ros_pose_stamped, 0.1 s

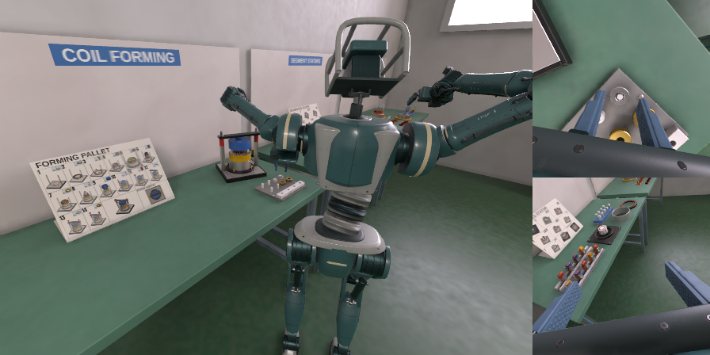R 403 -321 444, 89 0 -47, 1 -100 0, 110. L 382 289 69, 18 0 -98, 4 -100 1, 42. Base. Camera -817 103 599, 88 20 -43, 23 -97 2
right_pose: {position: {x: 0.4026, y: -0.3207, z: 0.4445}, orientation: {x: -0.856, y: -0.003, z: -0.517, w: 0.001}}
right_gripper: {position: 0.1100}
left_pose: {position: {x: 0.3821, y: 0.2885, z: 0.0687}, orientation: {x: 0.996, y: 0.022, z: 0.090, w: 0.002}}
left_gripper: {position: 0.0418}
base: {forward: 0.0000, left: 0.0000, turn_left: 0.000}

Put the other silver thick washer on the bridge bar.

left_pose: {position: {x: 0.3821, y: 0.2885, z: 0.0627}, orientation: {x: 0.996, y: 0.022, z: 0.090, w: 0.002}}
